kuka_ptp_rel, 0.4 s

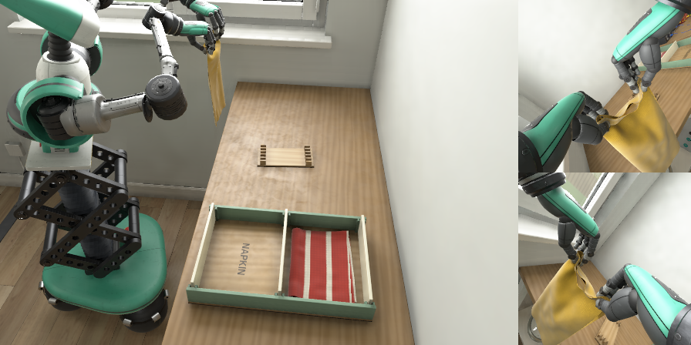R joints 107 13 -72 106 44 -94 73, 510 97 328, 37 7 -93, 91 17 37, 0, tips 16 35 124, 22 49 125, 5 47 125, -13 47 122, -27 49 110. L joints 152 67 -128 104 -50 40 157, 551 197 326, 26 -27 -93, -63 68 -37, 0, tips 16 -48 121, 22 -58 126, 3 -55 125, -13 -50 121, -28 -52 109. Torso joints 209. Base. Camera 341 -1290 975, 19 73 -66, 97 -24 0

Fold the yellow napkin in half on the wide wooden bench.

R: PTP_REL {A1 -3.37, A2 1.96, A3 -1.16, A4 -0.11, A5 -2.23, A6 3.61, A7 -1.46}
L: PTP_REL {A1 -7.67, A2 -0.62, A3 4.29, A4 -1.08, A5 -2.67, A6 -2.23, A7 0.10}
SET_torso({t1 3.0})
